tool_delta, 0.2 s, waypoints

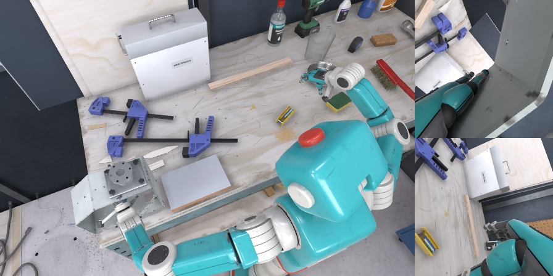R 320 672 631, 8 96 28, -73 -14 66, 63, tips 10 -8 81, 14 69 82, 3 70 83, -8 70 80, -19 69 68. L -338 658 296, -34 -88 32, 24 -41 -88, 32, tips 45 -58 58, 23 -96 62, 4 -103 65, -15 -97 63, -32 -82 53. Camera 2014, -5 84 54, 100 6 0

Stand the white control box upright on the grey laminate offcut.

R500500500500500500500t500500500i500500500m500500500r500500500l500500500 L469501510500501499502t500501501i500500499m500499500r499498497l499512511
